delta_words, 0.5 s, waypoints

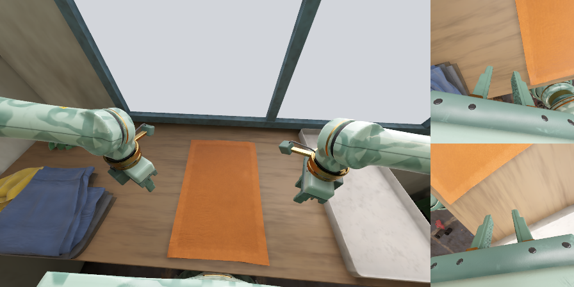R 231 419 180, 0 100 0, 40 0 92, 34. L -197 415 204, 0 100 0, 83 0 -55, 34. Base. Head 3 50. Camera 1350, 0 77 64, 100 0 0

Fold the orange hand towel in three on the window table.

R left 6 up 3 away 19 ccw 2 open 4 L right 9 up 3 away 17 tipaway 1 cw 5 tipleft 1 open 2 B500500500
